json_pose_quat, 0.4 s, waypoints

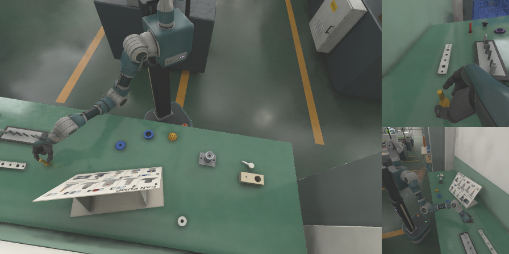R 211 -784 850, 51 -51 -69, -71 -71 0, 22, tips 15 20 125, 15 72 126, 7 43 74, -10 40 66, -22 39 59. Base. Camera 783 -375 1753, -36 31 -88, 53 85 8
{"arm": {"position": [0.211, -0.784, 0.850], "rotation": [0.148, 0.850, -0.353, 0.362], "gripper": 0.022, "thumb": [0.015, 0.020, 0.125], "index": [0.015, 0.072, 0.126], "middle": [0.007, 0.043, 0.074], "ring": [-0.010, 0.040, 0.066], "little": [-0.022, 0.039, 0.059]}, "base": [0.000, 0.000, 0.000]}

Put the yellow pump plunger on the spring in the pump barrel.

{"arm": {"position": [0.211, -0.785, 0.849], "gripper": 0.002, "thumb": [0.015, 0.032, 0.124], "index": [0.016, 0.058, 0.126], "middle": [0.007, 0.043, 0.075], "ring": [-0.010, 0.040, 0.065], "little": [-0.021, 0.039, 0.059]}}
